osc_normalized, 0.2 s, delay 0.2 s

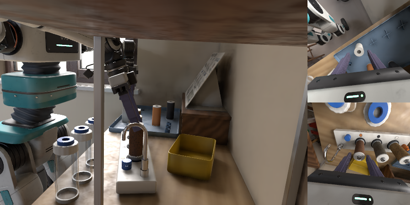R 500 -145 158, 36 9 -93, -26 97 0, 60. L 292 316 143, 0 -1 -100, 30 95 -1, 70. Base. Camera 707 -806 381, -23 95 -21, 97 24 5

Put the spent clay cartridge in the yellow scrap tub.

[0.003, 0.011, -0.051, 0.000, 0.000, 0.000, 0.06, 0.000, 0.000, 0.000, 0.000, 0.000, 0.000, -0.09, 0.000, 0.000, 0.000]
